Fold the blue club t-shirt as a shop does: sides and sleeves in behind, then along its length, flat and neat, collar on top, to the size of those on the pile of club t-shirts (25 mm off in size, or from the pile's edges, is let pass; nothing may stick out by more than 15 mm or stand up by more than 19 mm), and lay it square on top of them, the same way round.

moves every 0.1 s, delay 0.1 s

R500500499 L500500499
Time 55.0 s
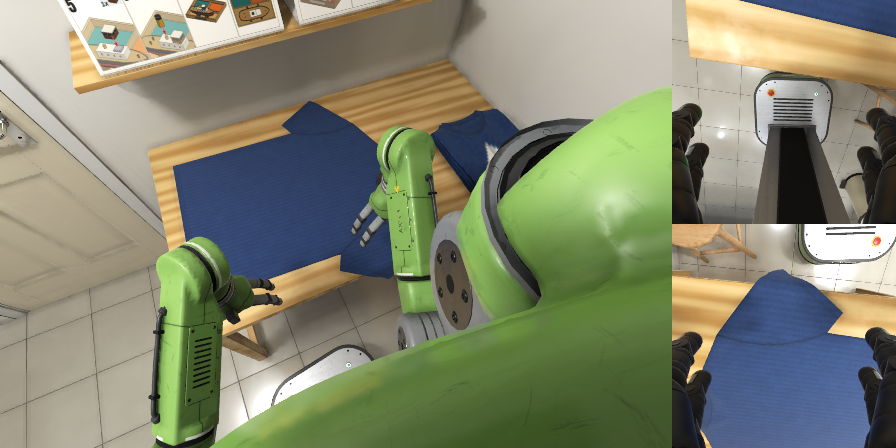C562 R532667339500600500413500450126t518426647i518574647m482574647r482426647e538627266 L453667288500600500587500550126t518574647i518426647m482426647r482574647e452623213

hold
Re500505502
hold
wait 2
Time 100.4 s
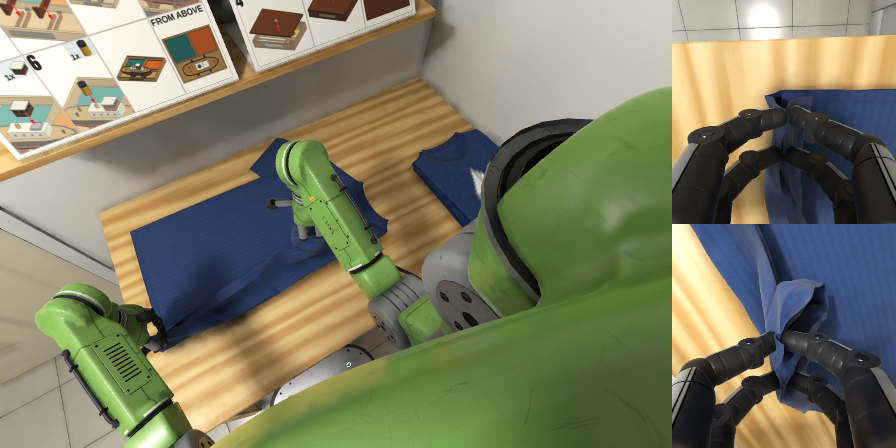C562 R488674339500600500492500600000t518491644i518506643m482507643r482493644e531635279 L398692279500600500455500589000t519509644i518495642m482491644r482508644e450636223

R508496483 L506500487
R507498484499498499500 L505500489
R505499489 L503500493
hold
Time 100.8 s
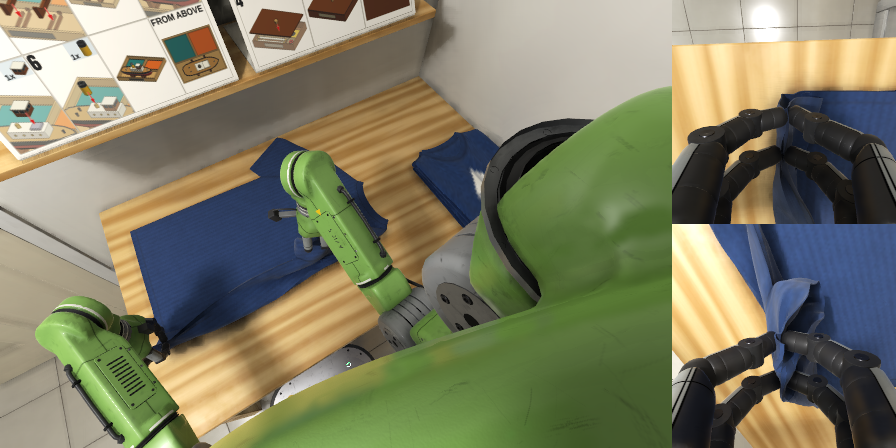C562 R491673332500600500489500599000t518491644i518506643m482507643r482493644e535635273 L400692274500600500455500589000t519509644i518495642m482491644r482508644e454636219

R500500500
hold
hold
L501499499
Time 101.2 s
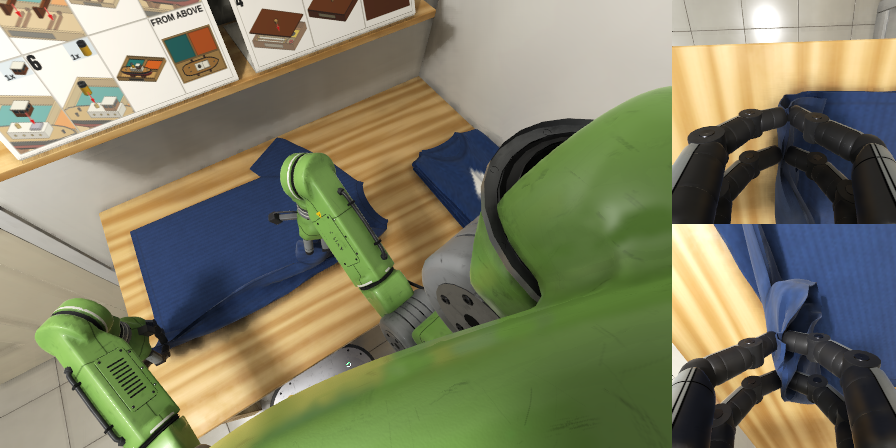C562 R491673331500600500488500599000t518491644i518506643m482507643r482493644e535634273 L400692274500600500455500589000t519509644i518495642m482491644r482508644e454636219

hold
hold
hold
hold
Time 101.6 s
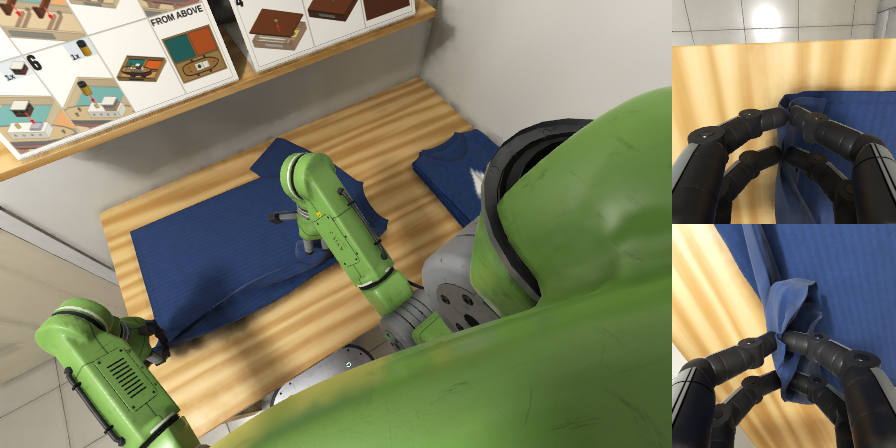C562 R491673331500600500488500599000t518491644i518506643m482507643r482493644e535634273 L400692274500600500455500589000t519509644i518495642m482491644r482508644e454636219

hold
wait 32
L500500500
R499504503499500500500 L498501503499500499500
R496509507498500499500 L497503507498500499500
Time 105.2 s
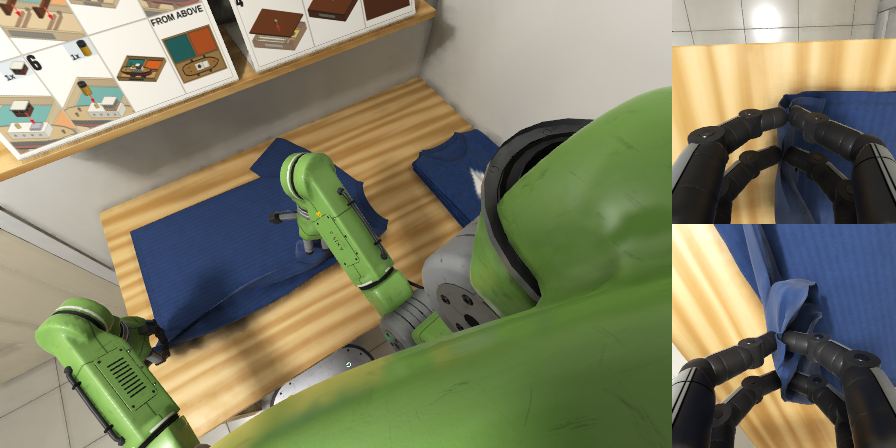C562 R491673331500600500488500599000t518491644i518506643m482507643r482493644e535634273 L400692274500600500455500589000t519509644i518495643m482491644r482508644e454636219

R495510509498500499500 L495504510497500499500
R495510510498500499500 L495504510497500499500
R495511510498500499500 L495503510498500499500
R496511509498500499500 L496503509498500499500
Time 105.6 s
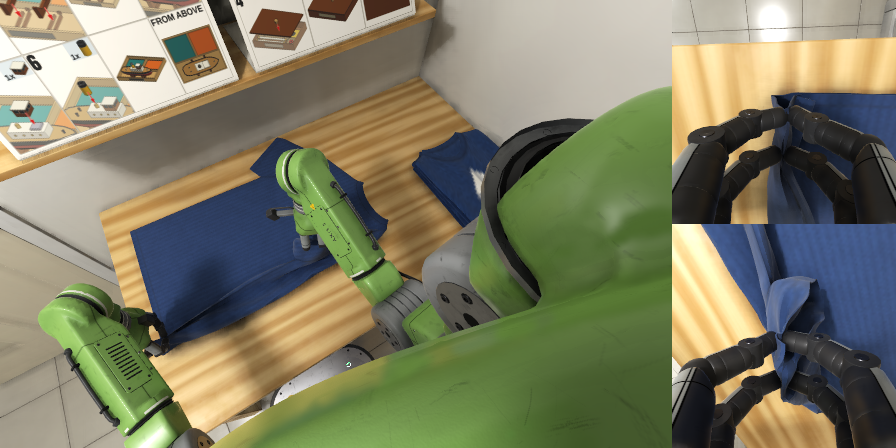C562 R489677335502600496488504599000t518491644i518506643m482507643r482493644e532635277 L398694278502600496455505589000t519509644i518495643m482491644r482508644e449636224

R496510509498500499500 L496504508498500499500
R495510510498500499500 L496504508498500499500
R495511511498500499500 L496504508498500499500m500534478
R494512512498500499500 L496505508498500499500
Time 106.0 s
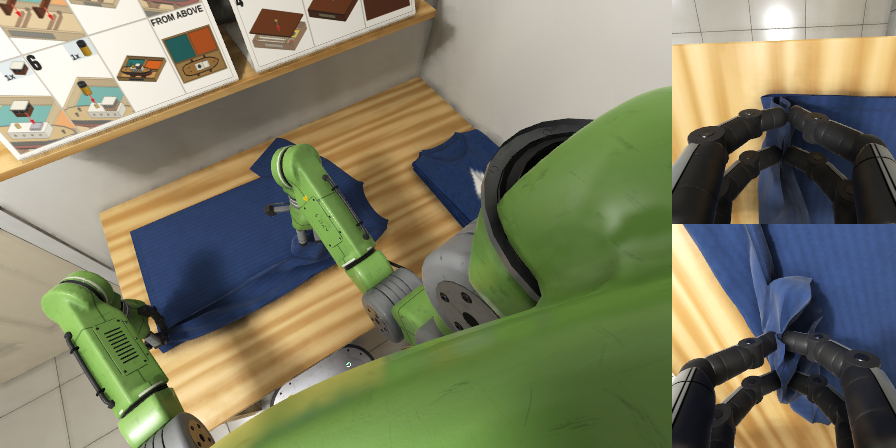C562 R487683340504600492488508599000t518491644i518506643m482507643r482493644e529636283 L396696282504600492455509589000t519509644i518495643m482491644r482508644e445636229

R494512512498500499500 L496505508498500499500
R494512512498500499500 L496505508498500498500
R495512512498501499500 L497505507498500498500
R495512512 L497505507498500499500
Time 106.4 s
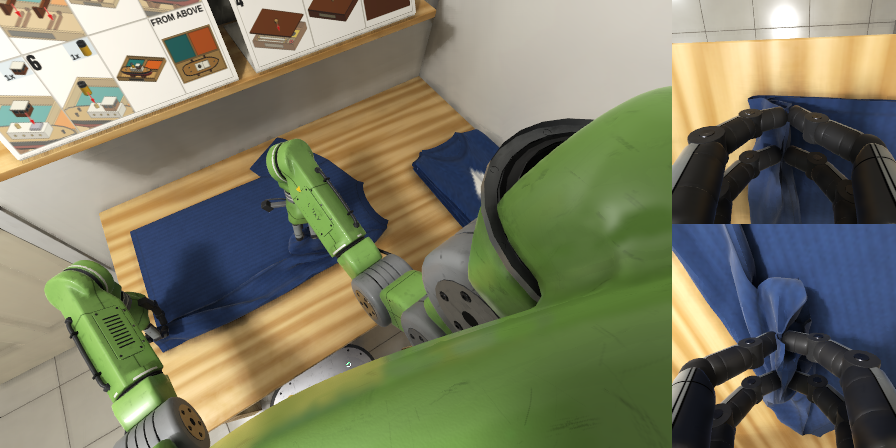C563 R484689345506599488489513599000t518490644i518506643m482507643r482493644e524635289 L394699286506599488456513589000t519509644i518495643m482491644r482508644e441635234

R494512513499500500500 L497505507498500500500
R494512513498500499500 L497505507498500499500
R494513513498500499500 L497506506498500499500
R494513514498500499500 L496506506498500499500
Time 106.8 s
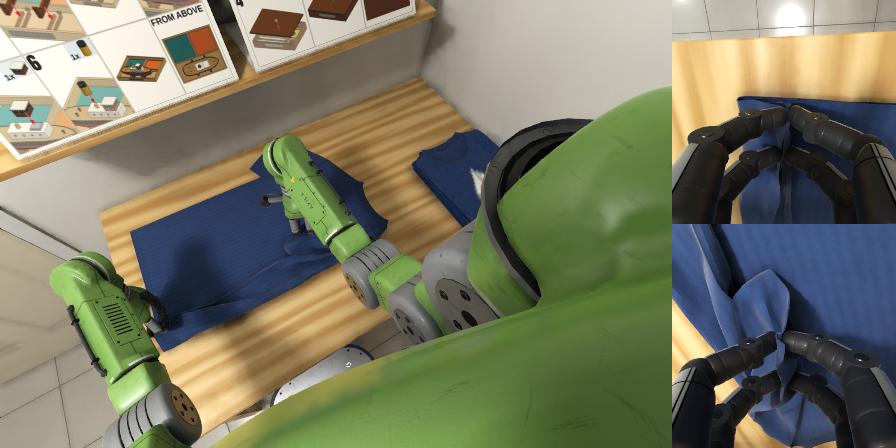C563 R481694351508598485489516598000t518490644i518506643m482507643r482493644e520634296 L393701289508598485456517588000t519509644i518495643m482491644r482507644e437634238

R493513515498500499500 L497506506498500499500
R493512513 L497505506498500499500
R497507507500500500500 L499503503
R500501502
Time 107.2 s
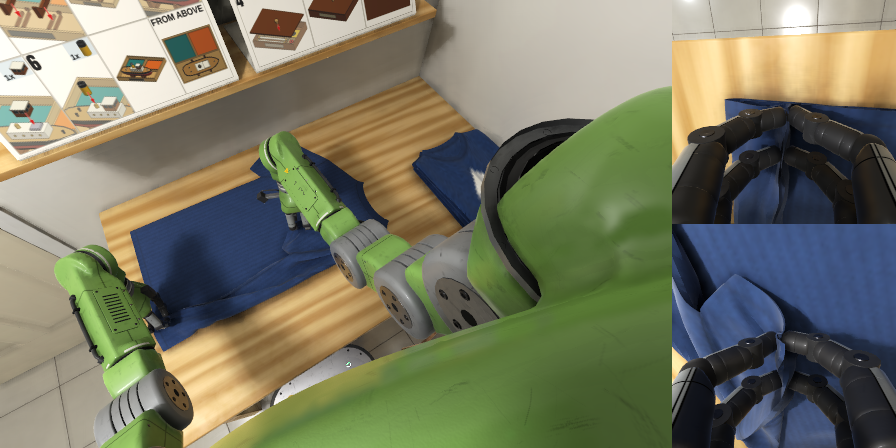C563 R479700357510598482490519598000t518490644i518506643m482507643r482493644e515631304 L391704291510598481456521587000t519509644i518495643m482491644r482507643e434633243

R501499499
hold
hold
hold
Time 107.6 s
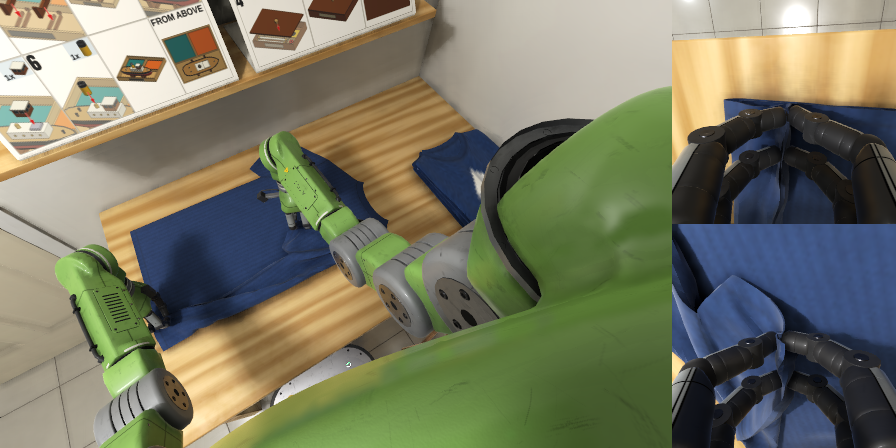C563 R479700358509598482490519598000t518490644i518506643m482507643r482493644e515631305 L391704292509598482456521587000t519509644i518495643m482491644r482507643e434633243

hold
hold
hold
R502500502 L500500499
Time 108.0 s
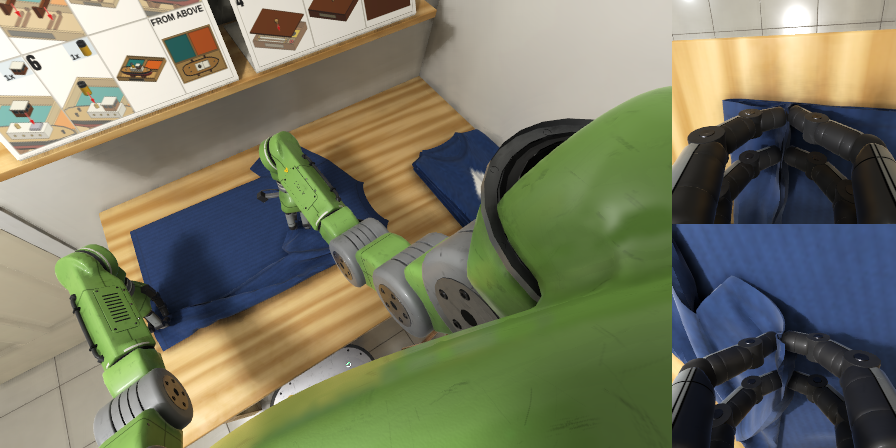C563 R479701357510598482490519598000t518490644i518506643m482507643r482493644e515631304 L391704291509598481456521587000t519509644i518495643m482491644r482507643e434633243

R503501505 L500501500
R503502506 L500502500
R503503506 L500501501
R503502506 L500501501
